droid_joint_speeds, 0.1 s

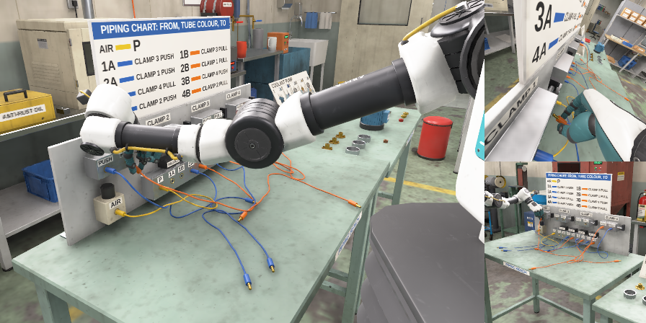R joints 58 14 33 -33 -92 116, 586 -505 164, 23 -16 -96, -56 -83 1, 1, tips 15 36 124, 16 60 126, 6 44 66, -10 42 59, -21 41 54. Torso joints 389. Base. Camera 329 335 528, 0 -92 -38, -100 0 1

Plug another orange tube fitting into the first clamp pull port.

[0.00, 0.00, -0.03, 0.00, 0.02, 0.02, 1.00, 0.000, 0.000, 0.000, 0.000, 0.000, 0.000, 0.000, 0.000, 0.000, 0.000, 0.000, 0.000, 0.000, 0.000, 0.000, 0.000, 0.000, 0.000, 0.00]
